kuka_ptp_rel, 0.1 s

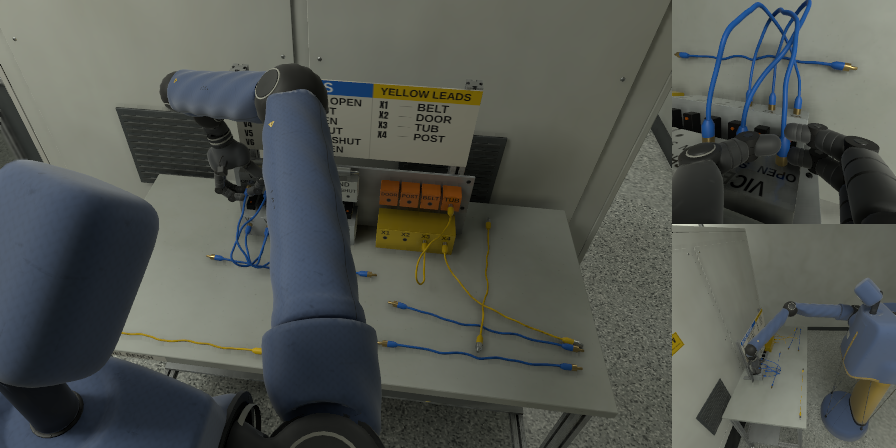R joints 106 -11 -128 58 -76 29 62, 895 114 145, -1 -24 -97, -5 97 -24, 4, tips 0 -15 157, 15 9 161, -15 14 160. Torso joints 761. Base. Camera -106 -270 1073, 70 10 -71, 14 -99 0

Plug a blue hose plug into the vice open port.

GRIP(0.0)
SET_thumb({thumb_x 0.0, thumb_y -9.0, thumb_z 6.0})
SET_index({index_x 0.0, index_y 10.0, index_z 5.0})
SET_middle({middle_x 0.0, middle_y 8.0, middle_z 4.0})
